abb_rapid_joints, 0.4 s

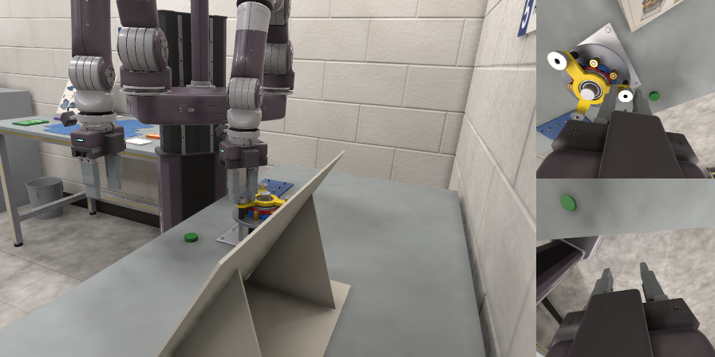R joints 31 14 44 113 1 9 -76, 295 -327 147, 0 0 -100, 70 -72 0, 50. L joints -37 38 29 90 0 23 36, 374 -53 117, 0 0 -100, -2 -100 0, 31. Torso joints 801. Base. Camera 1067 -377 409, -83 47 -31, 48 88 4
T_ROB_R: MoveAbsJ [30.5,14.2,43.9,112.7,1.0,9.0,-75.6], vmax, fine, tool0;
T_ROB_R: g_MoveTo 49.8;
T_ROB_L: MoveAbsJ [-37.4,38.2,29.4,89.6,0.4,23.0,35.7], vmax, fine, tool0;
T_ROB_L: g_MoveTo 31.0;
Set_torso [800.7];
Set_base [0.0,0.0,0.0];

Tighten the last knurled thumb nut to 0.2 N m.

T_ROB_L: MoveAbsJ [-37.5,38.3,29.3,89.4,0.2,23.1,34.9], vmax, fine, tool0;
T_ROB_L: g_MoveTo 0.0;
